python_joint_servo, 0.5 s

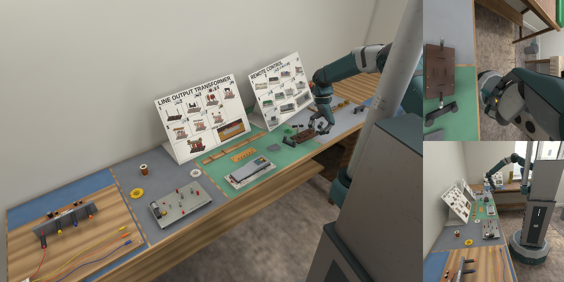R joints -84 55 71 74 114, 93 552 102, -55 0 -83, 67 -59 -45, 0, tips 18 35 106, 19 56 108, 7 45 64. Torso joints 646. Base. Camera -541 -203 785, 18 77 -61, 96 -28 -6
arm.servo_j([-1.472, 0.966, 1.239, 1.295, 1.992])
arm.gripper.move(0.000)
arm.move_thumb(0.018, 0.035, 0.106)
arm.move_index(0.019, 0.056, 0.108)
arm.move_middle(0.007, 0.045, 0.064)
torso.move(0.646)
base.move(0.000, 0.000, 0.000)

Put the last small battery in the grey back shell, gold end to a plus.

arm.servo_j([-1.476, 0.965, 1.241, 1.294, 1.995])
arm.move_thumb(0.018, 0.038, 0.105)
arm.move_index(0.019, 0.052, 0.106)
base.move(-0.111, -0.005, 0.094)
